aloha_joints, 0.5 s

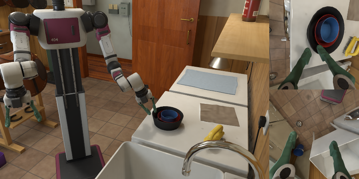R joints 53 7 63 12 -113 13, 561 -212 1091, 0 0 -100, 0 100 0, 100. L joints 17 12 76 -14 -85 -17, 456 403 945, 16 43 -89, 31 84 45, 19. Torso joints 945. Camera 1388 -48 1594, -84 31 -45, 35 94 1
[0.298, 0.208, 1.333, -0.236, -1.476, -0.304, 0.19, 0.922, 0.114, 1.099, 0.201, -1.979, 0.231, 1.00, 0.945]

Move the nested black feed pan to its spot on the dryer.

[0.444, 0.182, 1.353, -0.260, -1.641, -0.321, 0.60, 0.915, 0.111, 1.121, 0.197, -1.991, 0.234, 1.00, 0.945]
